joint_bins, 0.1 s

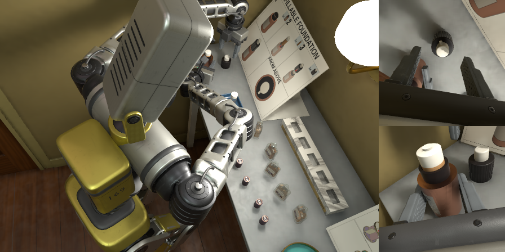R joints 76 -18 -112 65 -1 -56 -74, 531 246 38, 86 45 -26, 46 -89 0, 44. L joints 97 21 -101 46 -80 88 -148, 605 210 85, 0 0 -100, 13 -99 0, 60. Torso joints 319. Base. Camera -140 -389 943, 38 40 -83, 78 -63 5

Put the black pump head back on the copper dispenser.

128 128 128 128 128 128 128 80 128 128 128 128 128 128 128 138 128 128 128 128
